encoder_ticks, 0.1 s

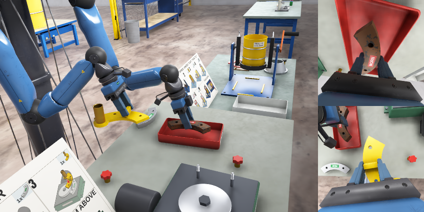R joints -40 5 127 -9 -110 -163, 423 22 173, 38 12 -92, 30 -95 0, 38. L joints -4 14 94 -6 -90 17, 591 202 62, 32 8 -94, -25 97 0, 40. Torso joints 736. Base. Camera 1049 -677 657, -50 73 -46, 84 53 -7
1598,2109,3490,1941,801,197,38,2001,2211,3120,1980,1024,2245,40,736,0,0,2048

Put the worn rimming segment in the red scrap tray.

1596,2109,3493,1938,796,196,0,2001,2200,3089,1981,1069,2251,30,737,0,0,2048
